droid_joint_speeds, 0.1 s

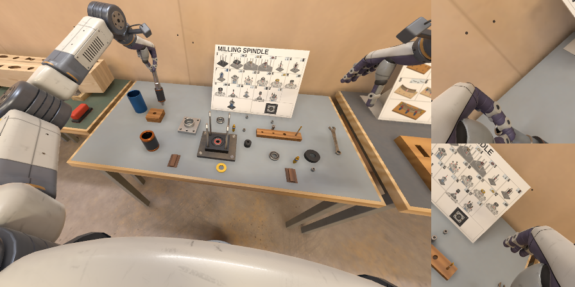R joints 67 57 -31 101 68 -96 19, 571 -346 292, 0 0 -100, 99 17 0, 96, tips 15 -12 123, 21 106 124, 4 106 125, -13 107 122, -28 104 102. L joints 84 42 -61 59 69 -71 5, 739 362 224, 0 0 -100, -99 14 0, 0, tips 14 -42 122, 21 -43 120, 7 -68 129, -10 -43 56, -22 -42 50. Torso joints 605. Camera 126 11 549, 61 8 -79, 13 -99 0

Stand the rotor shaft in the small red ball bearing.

[0.00, 0.00, 0.00, -0.01, 0.00, 0.00, 0.00, 0.00, 0.000, 0.000, 0.000, 0.000, 0.000, 0.000, 0.000, 0.000, 0.000, 0.000, 0.000, 0.000, 0.000, 0.000, 0.000, 0.19, 0.03, -0.09, 0.69, -0.38, -0.50, 1.06, 1.00, 0.000, 0.000, 0.000, 0.000, 0.000, 0.000, 0.000, 0.000, 0.000, 0.000, 0.000, 0.000, 0.000, 0.000, 0.000, 0.000]
